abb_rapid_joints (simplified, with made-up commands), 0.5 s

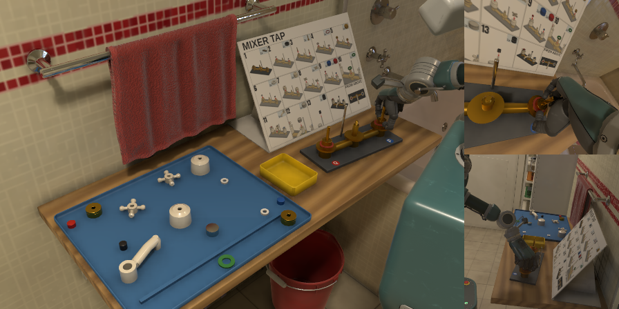R joints 74 109 -97 98 -121 38 -120, 344 -644 45, 6 3 -100, 64 -77 1, 17, tips 17 25 106, 17 69 108, 6 45 64, -10 42 57, -21 41 52. Torso joints 632. Base. Camera 49 486 698, 48 -67 -57, -81 -58 1
MoveAbsJ [73.7,109.0,-97.3,97.7,-120.7,38.4,-119.9], v10, fine, tool0;
g_MoveTo 17.0;
Set_thumb [16.6,24.7,106.1];
Set_index [17.4,68.6,108.2];
Set_middle [6.4,44.7,64.4];
Set_ring [-10.5,42.3,57.4];
Set_little [-21.4,40.9,52.3];
Set_torso [631.6];
Set_base [0.0,0.0,0.0];

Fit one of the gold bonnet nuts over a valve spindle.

g_MoveTo 26.6;
Set_thumb [15.5,17.6,106.0];
Set_index [16.4,76.3,107.1];
Set_middle [6.4,43.7,70.4];
Set_ring [-10.5,42.3,61.0];
Set_little [-21.4,40.4,55.3];
